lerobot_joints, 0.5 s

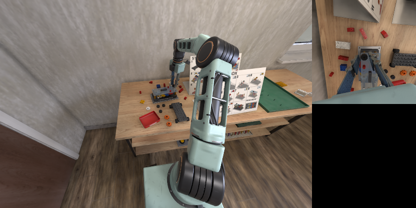R joints 25 49 28 64 -22 72 -111, 643 -110 101, 0 0 -100, -92 -39 0, 33. Torso joints 229. Base. Head -8 48. Camera -2 124 604, 66 -9 -74, -14 -99 0
{"j1.pos": 25.0, "j2.pos": 48.7, "j3.pos": 28.5, "j4.pos": 64.5, "j5.pos": -22.2, "j6.pos": 71.8, "j7.pos": -110.9, "grip.pos": 24, "t1.pos": 229.4, "forward.pos": 0.0, "left.pos": 0.0, "turn_left.pos": 0.0, "pan.pos": -7.9, "tilt.pos": 47.9}

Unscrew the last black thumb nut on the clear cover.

{"j1.pos": 18.7, "j2.pos": 46.9, "j3.pos": 16.3, "j4.pos": 64.3, "j5.pos": -12.8, "j6.pos": 70.6, "j7.pos": -58.4, "grip.pos": 24, "t1.pos": 229.4, "forward.pos": 0.0, "left.pos": 0.0, "turn_left.pos": 0.0, "pan.pos": -7.8, "tilt.pos": 47.8}
